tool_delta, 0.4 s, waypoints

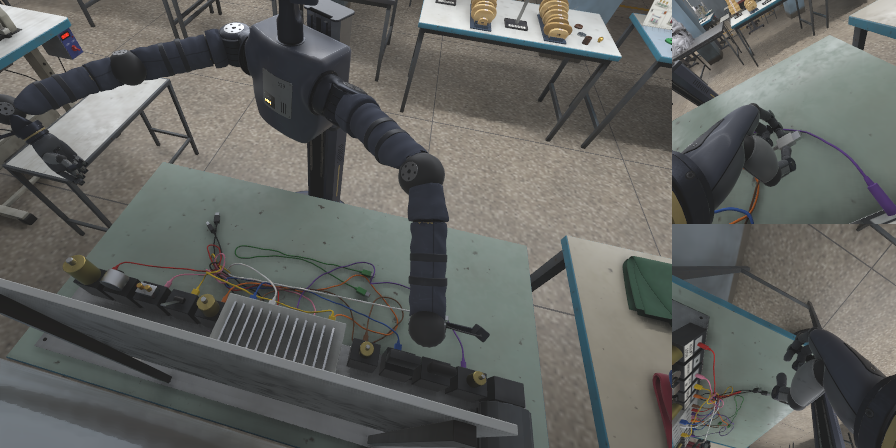R -680 709 619, 84 34 -41, -31 94 15, 10, tips 18 29 107, 18 65 108, 6 43 74, -10 41 66, -22 40 59. L 303 810 274, 25 97 -7, -26 0 -97, 5, tips 19 -32 107, 19 -60 108, 6 -45 63, -10 -43 56, -22 -42 51. Base. Camera 862, 4 82 57, 100 -5 0

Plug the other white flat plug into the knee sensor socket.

R500500500t500500499i500501500m500500500r500500500l500500500 L510503503500500500495t502482490i503519487m500500500r500500500l501501501
